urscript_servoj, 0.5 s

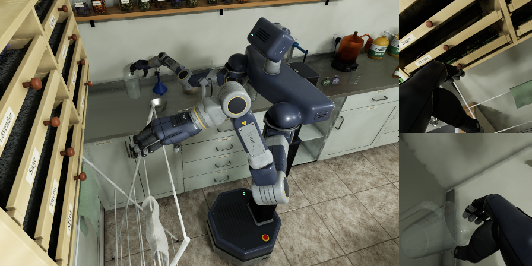R joints 47 75 63 28 -1 -50 -94, 551 -782 175, 34 -44 -83, 91 -7 41, 55, tips 15 12 124, 21 82 125, 4 82 125, -12 83 122, -27 85 109. L joints 54 101 -27 78 66 -94 21, 548 337 560, 41 -13 -90, -91 -8 -40, 96, tips 15 12 123, 21 -106 124, 4 -106 125, -13 -107 122, -28 -104 102. Torso joints 652. Camera 562 807 1024, -20 -71 -67, -96 27 0
servoj([0.8140, 1.3054, 1.0979, 0.4869, -0.0116, -0.8692, -1.6357]) # right
rq_move(109) # right
set_thumb([0.015, 0.012, 0.124]) # right
set_index([0.021, 0.082, 0.125]) # right
set_middle([0.004, 0.082, 0.125]) # right
set_ring([-0.012, 0.083, 0.122]) # right
set_little([-0.027, 0.085, 0.109]) # right
servoj([0.9349, 1.7554, -0.4673, 1.3554, 1.1554, -1.6453, 0.3714]) # left
rq_move(0) # left
set_thumb([0.015, 0.012, 0.123]) # left
set_index([0.021, -0.106, 0.124]) # left
set_middle([0.004, -0.106, 0.125]) # left
set_ring([-0.013, -0.107, 0.122]) # left
set_little([-0.028, -0.104, 0.102]) # left
set_torso([0.652])

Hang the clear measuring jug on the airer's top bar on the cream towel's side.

servoj([0.8234, 1.2312, 1.1214, 0.4401, 0.0731, -0.7906, -1.7401]) # right
rq_move(110) # right
set_middle([0.004, 0.081, 0.125]) # right
servoj([0.9354, 1.7547, -0.4670, 1.3565, 1.1555, -1.6456, 0.3716]) # left
